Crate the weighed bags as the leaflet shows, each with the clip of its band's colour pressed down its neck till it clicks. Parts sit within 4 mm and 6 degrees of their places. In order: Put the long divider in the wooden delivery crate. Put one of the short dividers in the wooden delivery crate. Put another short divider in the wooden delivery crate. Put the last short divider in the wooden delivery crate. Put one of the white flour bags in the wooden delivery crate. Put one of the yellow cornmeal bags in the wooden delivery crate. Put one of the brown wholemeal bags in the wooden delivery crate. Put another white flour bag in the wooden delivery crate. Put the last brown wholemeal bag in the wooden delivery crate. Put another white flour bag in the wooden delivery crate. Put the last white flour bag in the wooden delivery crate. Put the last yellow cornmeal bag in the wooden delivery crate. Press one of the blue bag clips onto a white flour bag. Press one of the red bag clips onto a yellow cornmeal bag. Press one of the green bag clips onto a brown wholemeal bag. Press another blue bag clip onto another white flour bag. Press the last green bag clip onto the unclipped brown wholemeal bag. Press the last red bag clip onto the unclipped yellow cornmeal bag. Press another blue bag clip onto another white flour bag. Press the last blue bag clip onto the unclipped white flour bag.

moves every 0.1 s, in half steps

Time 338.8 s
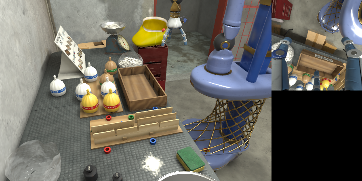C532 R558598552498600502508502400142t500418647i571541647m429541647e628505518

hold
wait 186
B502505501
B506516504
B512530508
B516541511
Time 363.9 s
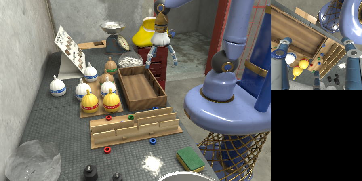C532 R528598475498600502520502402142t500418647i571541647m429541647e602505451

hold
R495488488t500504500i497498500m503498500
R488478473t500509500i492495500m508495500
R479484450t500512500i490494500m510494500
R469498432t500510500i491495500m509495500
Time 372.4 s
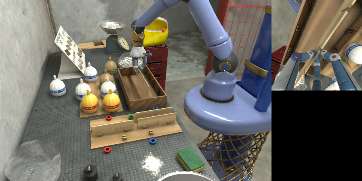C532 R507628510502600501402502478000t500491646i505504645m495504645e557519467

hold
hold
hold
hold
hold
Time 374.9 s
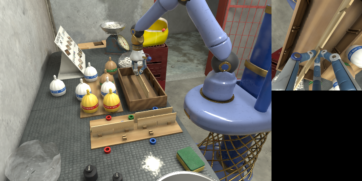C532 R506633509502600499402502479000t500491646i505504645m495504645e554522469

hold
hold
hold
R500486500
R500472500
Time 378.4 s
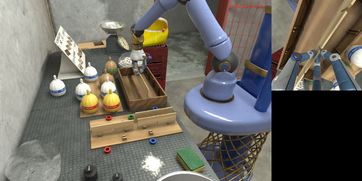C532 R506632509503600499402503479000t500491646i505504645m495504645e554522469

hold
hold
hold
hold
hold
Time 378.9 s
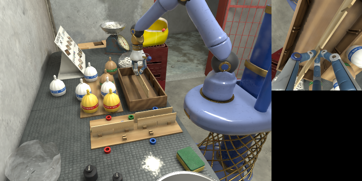C532 R506633509503600499402503479000t500491646i505504645m495504645e554522469

hold
hold
hold
hold
hold
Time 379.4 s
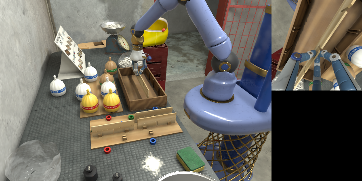C532 R506633509503600499402503479000t500491646i505504645m495504645e554522469

hold
hold
hold
hold
hold
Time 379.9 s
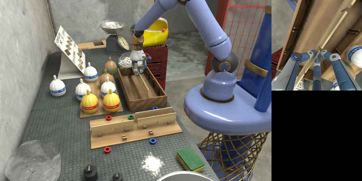C532 R506633509503600499402503479000t500491646i505504645m495504645e554522469

hold
hold
hold
hold
R501508502498500501500
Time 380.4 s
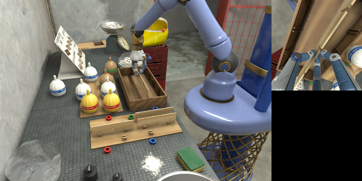C532 R506633509503600499402503479000t500491646i505504645m495504645e554522469

R501518502
R500522500
R500520500
R500524500
R500528500e483512501
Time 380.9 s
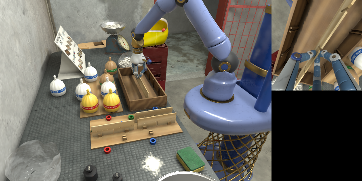C532 R506638509503600498402502479000t500491646i505504645m495504645e552524471

R500528500
R500526500
R499520498
R499514498
hold
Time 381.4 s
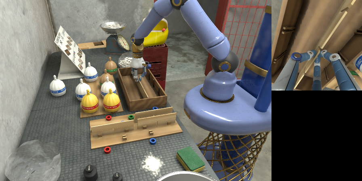C532 R506645509503600498402502479000t500491646i505504645m495504645e548526471

hold
hold
hold
hold
hold
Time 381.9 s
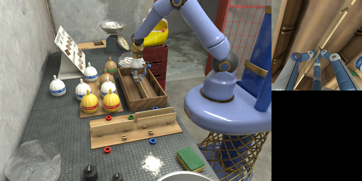C532 R506645509502600498402502479000t500491646i505504645m495504645e548526471

hold
hold
hold
hold
hold
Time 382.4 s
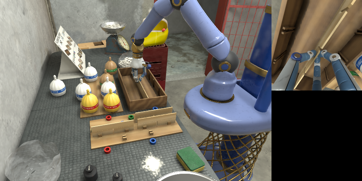C532 R506645509502600498402502479000t500491646i505504645m495504645e548526471

Rt500528480i468480468m531480468
Rt500515492i483489487m517489487
R501500502t500499500i499500500m501500500
R501496502i501500500m499500500
R500490500t500499500i501501500m499501500
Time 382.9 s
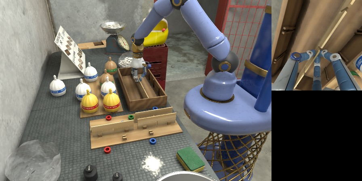C532 R506644509502600498402502479003t500488647i506505646m494505646e549526471

R500472500t500499499i501500499m499500499
R502452499500502500500t500498499i502501499m498501499
R502446490500506500500t500491499i509504500m491504500
R502450480500512500500t500487500i510505501m489505501
R504460465500520497500t500492501i509504501
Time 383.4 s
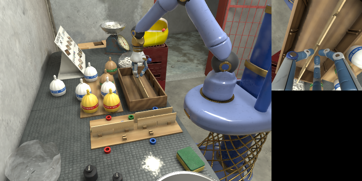C532 R507633507502600498401502483018t500480646i513509646m487509646e554521467

R506466451500530497500t500498501i506502501
R507472440502536499500i503501500
R507476437502538499500m499500500
R506482430499540498500m499500500
R506486427499540498500
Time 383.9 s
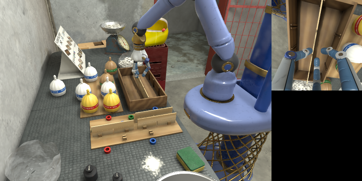C532 R508626491503600498401503515028t500478647i519511646m481511647e561515457

R508488425500540497500
R508488428502540499500
R505490428500540500500
R503492429500540500500
R503494429499540498500
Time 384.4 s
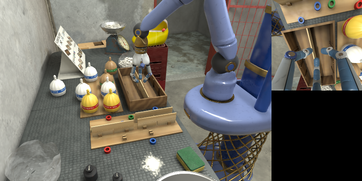C532 R510624470502600499413503550028t500478647i519511646m481511647e568512449

R504496431499540498500
R506500432500540500500
R504502431500540500500
R506502430500540500500
R506502430500540500500
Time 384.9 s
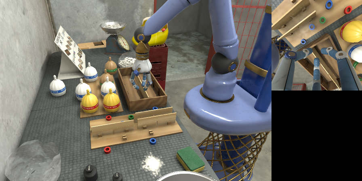C532 R510624451502600498438503578028t500478647i519511646m481511647e572510443

R507504431500540500500
R507508431499540498500
R507514434499538498500
R504520436500536500500
R505528446500528500500
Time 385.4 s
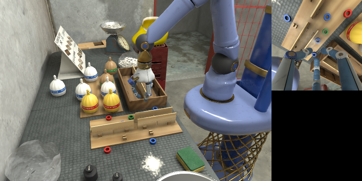C532 R511626432502600498469502595028t500478647i519511646m481511647e572511437

R503534461500522500500
R502536480
R502536493
R500522500
R500508500
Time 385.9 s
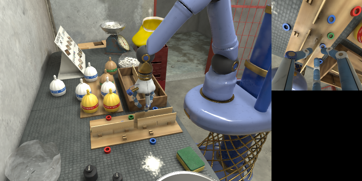C532 R511635427502600498478502598028t500478647i519511646m481511647e567514432

hold
hold
hold
R500498500500502500500
hold
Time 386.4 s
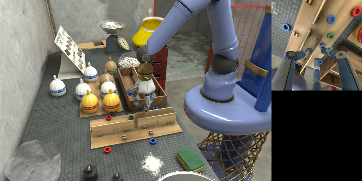C532 R511635427502600498478502598028t500478647i519511646m481511647e567514432

R500500500500500500500
hold
hold
hold
hold
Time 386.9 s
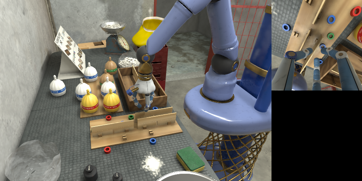C532 R511635427502600498479502598028t500478647i519511646m481511647e567514432

hold
hold
hold
hold
hold
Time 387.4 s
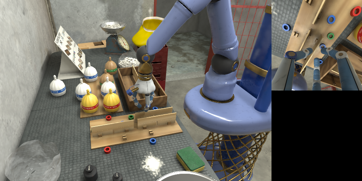C532 R511635427502600498478502598028t500478647i519511646m481511647e567514432

hold
hold
hold
hold
hold
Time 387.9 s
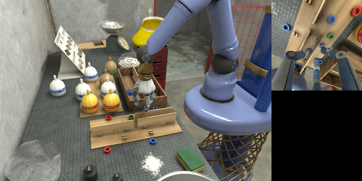C532 R511635427502600498478502598028t500478647i519511646m481511647e567514432

hold
hold
hold
hold
hold
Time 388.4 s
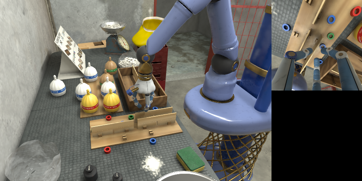C532 R511635427502600498479502598028t500478647i519511646m481511647e567514432

hold
hold
hold
hold
hold
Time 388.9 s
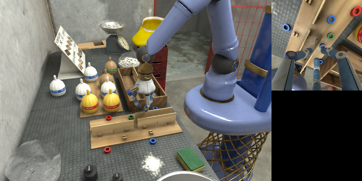C532 R511635427502600498478502598028t500478647i519511646m481511647e567514432

hold
hold
hold
hold
hold
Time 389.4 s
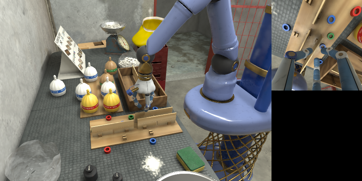C532 R511635427502600498479502598028t500478647i519511646m481511647e567514432

hold
hold
hold
hold
hold
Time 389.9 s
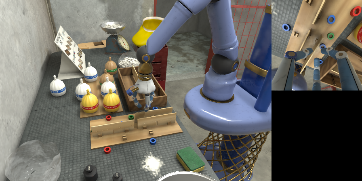C532 R511635427502600498479502598028t500478647i519511646m481511647e567514432

hold
hold
hold
hold
hold
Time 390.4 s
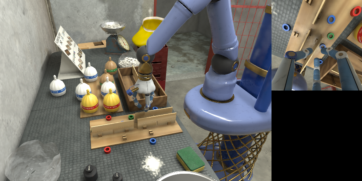C532 R511635427502600498479502598028t500478647i519511646m481511647e567514432

hold
hold
hold
hold
hold
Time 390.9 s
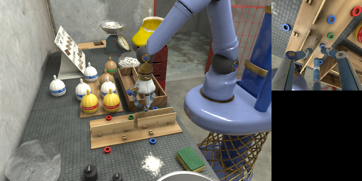C532 R511635427502600498478502598028t500478647i519511646m481511647e567514432

hold
hold
hold
hold
hold
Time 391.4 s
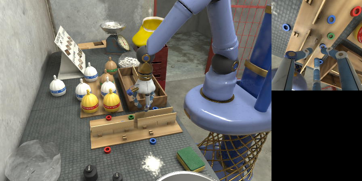C532 R511635427502600498478502598028t500478647i519511646m481511647e567514432

hold
hold
hold
R499482511t500505500i496498500m504497500
R498464525
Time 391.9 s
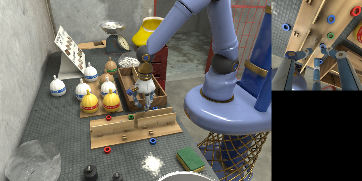C532 R511634427502600498478502598027t500479647i518511646m481511647e568513433

R496456551t500505500i496498500m505497500
R493460576t500505500i496498500m505498500
R493468595t500505500i496498500m505498500
R491474601t500505500i496497500m505497500
R491480604t500505500i496497500m505497500
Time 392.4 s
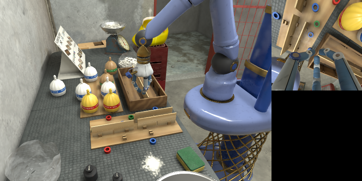C532 R510624447502600497478503598011t500487647i512507647m489507647e572511441

R491484604t500505500i496497500m505497500
R490488606t500505500i496498500m505497500
R490492606t500505500i495498500m505497500
R488492607t500504500i495498500
R486494608i495497500
